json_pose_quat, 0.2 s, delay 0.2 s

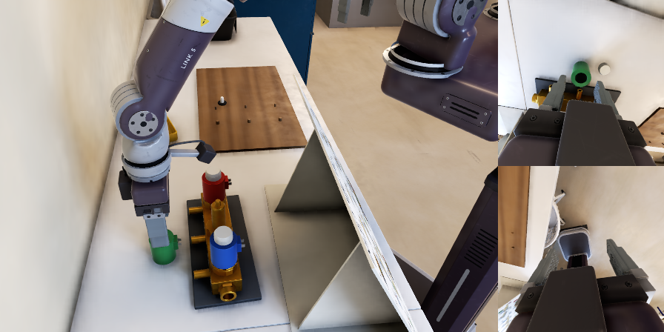R 453 -145 217, 0 0 -100, 0 -100 0, 94. L 201 651 81, 1 -1 -100, 87 -49 1, 56. Base. Camera -235 828 571, 59 -51 -63, -64 -77 2
{"right": {"position": [0.453, -0.145, 0.217], "rotation": [0.001, 1.000, 0.000, -0.001], "gripper": 0.094}, "left": {"position": [0.201, 0.651, 0.081], "rotation": [0.004, 0.864, 0.504, 0.001], "gripper": 0.056}, "base": [0.000, 0.000, 0.000]}

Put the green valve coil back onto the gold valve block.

{"right": {"rotation": [0.000, 1.000, 0.000, -0.001]}, "left": {"position": [0.201, 0.651, 0.054]}}
